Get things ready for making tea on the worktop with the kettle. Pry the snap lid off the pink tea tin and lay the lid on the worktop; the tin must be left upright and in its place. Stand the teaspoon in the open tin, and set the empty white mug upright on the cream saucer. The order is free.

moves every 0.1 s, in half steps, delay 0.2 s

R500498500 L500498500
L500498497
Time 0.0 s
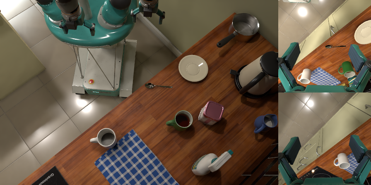C571 R440714387500600500600500492096e391673436 L509717404500600500600500492096e506672474

L499498493499502501500
L495500483496504501500
L491502473493506501500
L488504461491508503500
L486504450490510504500
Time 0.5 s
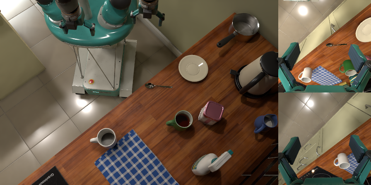C571 R440714387500600500600500492096e391673436 L508717401499600498600500490096e506672473

L482506437487512504500
L478508424484514504500
L477510417483516505500
L478510416483516505500
L477512417481516504500
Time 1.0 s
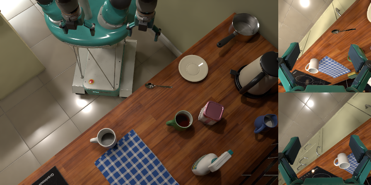C571 R440714387500600500600500492096e391673436 L503720381494599486597502477096e506671461

L473516416480516505500
L470518416481516507500
L473518416483516505500
L474520417483516505500
L477524420484514507500
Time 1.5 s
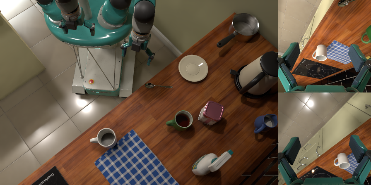C571 R440714387500600500600500492096e391673436 L496725360488596473593502464096e505671450

L477526423486512505500
L478528422486512505500
L475528421487512507500
L472526427489510505500
L471524431489510505500
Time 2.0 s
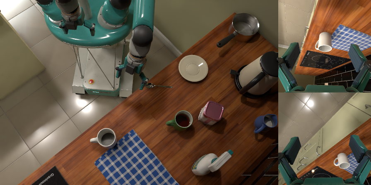C571 R440714387500600500600500492096e391673436 L490732338479591464588501452096e504675433

L469524433489510505500
L468526434490508504500
L468528437490508504500
L469532438491508505500
L471536440491508505500
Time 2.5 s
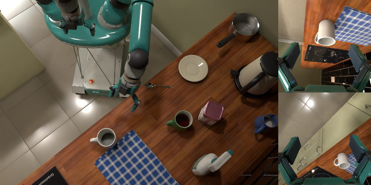C571 R440714387500600500600500492096e391673436 L481741317471586458582500443096e501684414

L473540445493508504500
L476538451494506505500
L480534458496504504500
L485528467496504501500
L488522476497504503500
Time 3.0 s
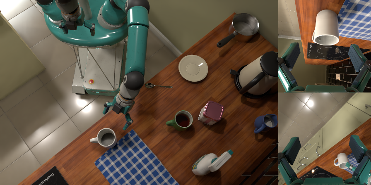C571 R440714387500600500600500492096e391673436 L475751304465582456579500438096e498693402

L489516480497502503500
L492510486
L496504493499500501500
L499502496
L501498499
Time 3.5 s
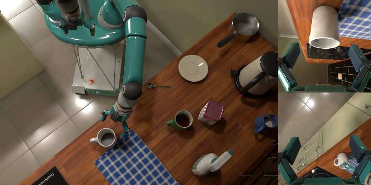C571 R440714387500600500600500492096e391673436 L472756298463581455577500436096e496700395

hold
hold
hold
hold
hold
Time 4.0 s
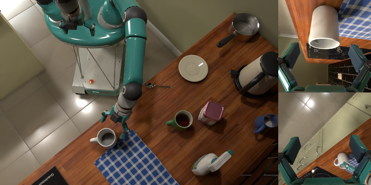C571 R440714387500600500600500492096e391673436 L472757297462581455577500436096e496701395

L500494503
hold
hold
hold
L497504497
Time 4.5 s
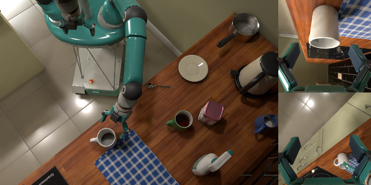C571 R440714387500600500600500492096e391673436 L472756297462581455577500436096e496700395

L493510493
L488520484
L484530480
L481534480
L481534480
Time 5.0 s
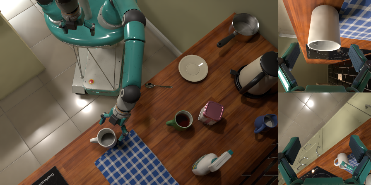C571 R440714387500600500600500492096e391673436 L470760295462581455577501436096e495703393

L481532480
L482530481
L486522485
L490512490
L495502494
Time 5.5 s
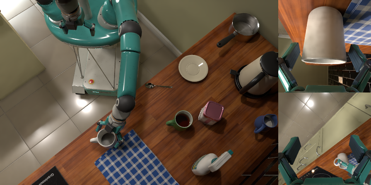C571 R440714387500600500600500492096e391673436 L465770289462581455577501436096e490713386

hold
hold
L500498503500500500460
L500498503500500500460
L501496501500500500460
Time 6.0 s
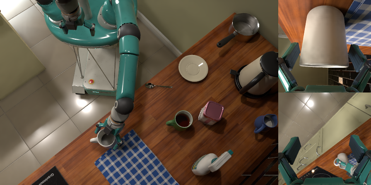C571 R440714387500600500600500492096e391673436 L464771288462581455577501436096e490714385

L500496500500500500460
L500496500500500500460
L500496500500500500490
L501496501499500501490
L500496503499500501490
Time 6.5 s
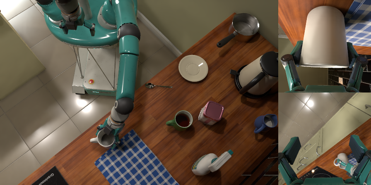C571 R440714387500600500600500492096e391673436 L464771288462581455577501436078e490714385

hold
hold
hold
L500498500500500500500
hold
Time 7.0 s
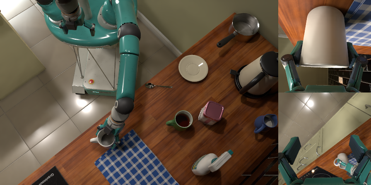C571 R440714387500600500600500492096e391673436 L464771288462581455577500436078e490714385

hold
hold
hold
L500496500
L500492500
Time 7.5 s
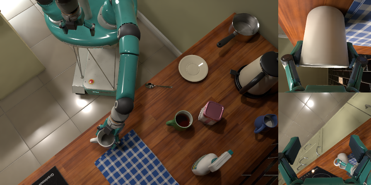C571 R440714387500600500600500492096e391673436 L464771288462581455577500436078e490714385

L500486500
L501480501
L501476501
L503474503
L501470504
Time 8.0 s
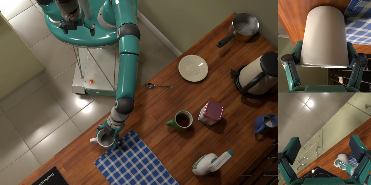C571 R440714387500600500600500492096e391673436 L464769287462581455577501436078e490714385

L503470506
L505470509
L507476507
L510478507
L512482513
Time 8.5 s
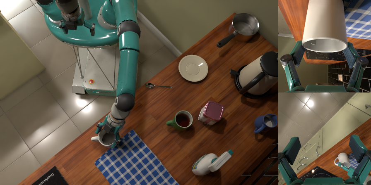C571 R440714387500600500600500492096e391673436 L465762288462581455577500436079e490711387

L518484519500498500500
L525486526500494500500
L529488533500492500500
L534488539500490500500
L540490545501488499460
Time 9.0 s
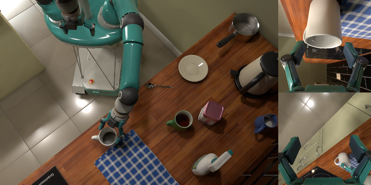C571 R440714387500600500600500492096e391673436 L470758293463581453579500439076e493705391

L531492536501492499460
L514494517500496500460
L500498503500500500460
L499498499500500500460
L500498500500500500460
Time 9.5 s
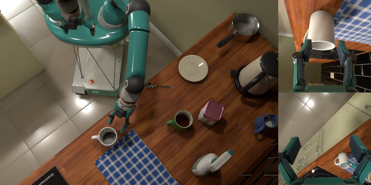C571 R440714387500600500600500492096e391673436 L477757301467580451583500444046e499695400

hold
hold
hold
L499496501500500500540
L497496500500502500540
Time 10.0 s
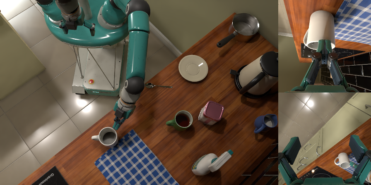C571 R440714387500600500600500492096e391673436 L477757301467581451583500444000e499696400

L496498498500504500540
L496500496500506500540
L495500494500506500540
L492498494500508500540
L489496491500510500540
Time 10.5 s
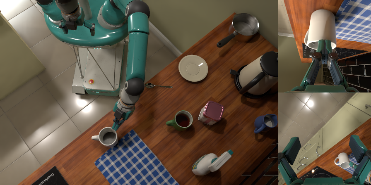C571 R440714387500600500600500492096e391673436 L476757300465581452581500441000e498697399

L488498490500510500540
L488498490500510500540
L489498488500510500540
L489498488500506500540
L489498488500504500533
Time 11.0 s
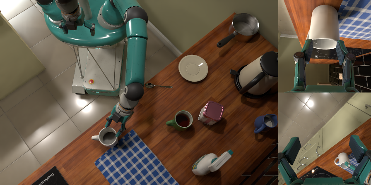C571 R440714387500600500600500492096e391673436 L473757297461581456576500434056e497701395

L492500488
L492504488
L492506491
L492512494
L493516493
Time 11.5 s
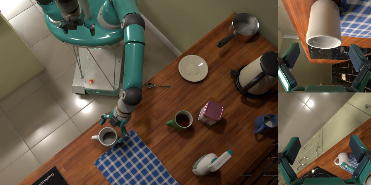C571 R440714387500600500600500492096e391673436 L470758294460581457574500432096e494706391

L492520491
L492526491
L493528493
L493528493
L492528494
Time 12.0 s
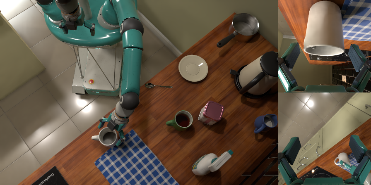C571 R440714387500600500600500492096e391673436 L468765291460581457574500432096e493710388

L493528496
L494526500
L497520500
L499514499
L499510499
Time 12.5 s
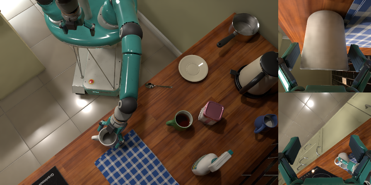C571 R440714387500600500600500492096e391673436 L466773290460581457574500432096e492714386

L499504499
hold
hold
L500496503500500500460
L500496503500500500460
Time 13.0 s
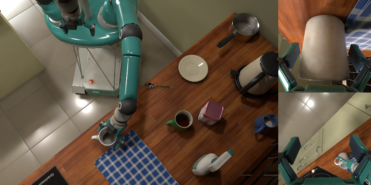C571 R440714387500600500600500492096e391673436 L466775289460581457574500432096e492715385

L500496500500500500460
hold
L499498501
L500498503499500499460
L501496501499500499460
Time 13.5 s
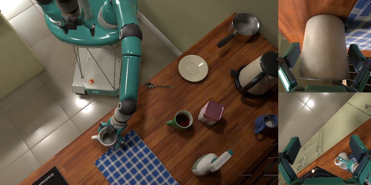C571 R440714387500600500600500492096e391673436 L466775289460581457574500432090e492715385

L499496501500500500460
L499496501500500500490
L499496501500500500490
L501496501500500500490
hold
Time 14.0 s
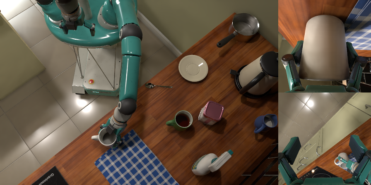C571 R440714387500600500600500492096e391673436 L466775289461581457574500432076e492715385

hold
hold
hold
L499494501
L499492501
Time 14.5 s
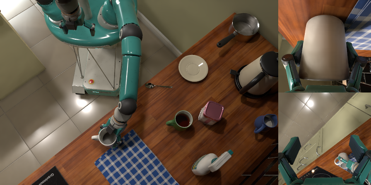C571 R440714387500600500600500492096e391673436 L466775289460581457574500432076e492715385

L500486503
L501480501
L501476501
L500476503
L500478503
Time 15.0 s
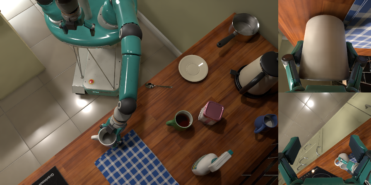C571 R440714387500600500600500492096e391673436 L466772289461581457574500432076e491714386

L501480501
L501480501
L501478501
L501482501
L500486503
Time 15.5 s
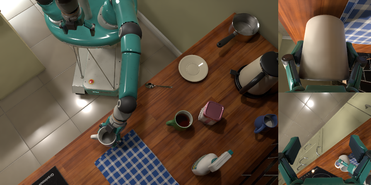C571 R440714387500600500600500492096e391673436 L466768289461581457574500432076e491713386

hold
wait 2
L501496501
L503496503
L507496507499498501500
L511494512499496501500
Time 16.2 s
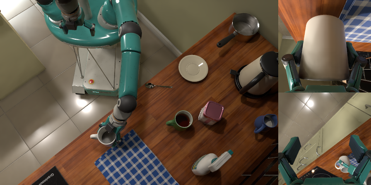C571 R440714387500600500600500492096e391673436 L466767289461581457574500432076e491713386

L514492515500496500500
L515492516500494500500
L521494519500494500500
L528494521500494500500
L530492524500492500500
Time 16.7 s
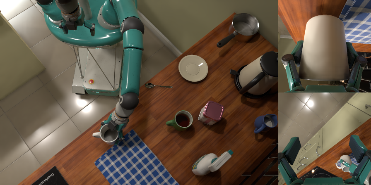C571 R440714387500600500600500492096e391673436 L469767292462581455576500435076e494708389

L532494528500490500500
L534494531500490500500
L536492532503490500500
L539490535501488499500
L541492538500486500500
